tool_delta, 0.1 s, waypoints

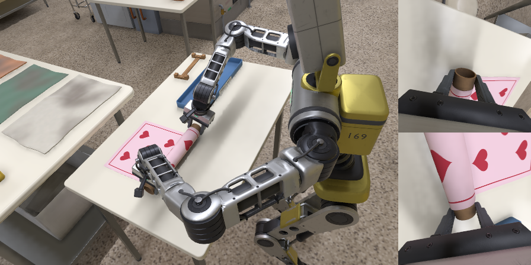R -118 811 820, -26 95 16, -82 -30 48, 46. L -274 811 553, -26 95 16, -82 -30 48, 46. Base. Camera 1668, -9 71 70, 99 13 0

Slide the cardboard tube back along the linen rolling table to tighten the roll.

R499480494515500499496 L499481493515500500496 B500500500
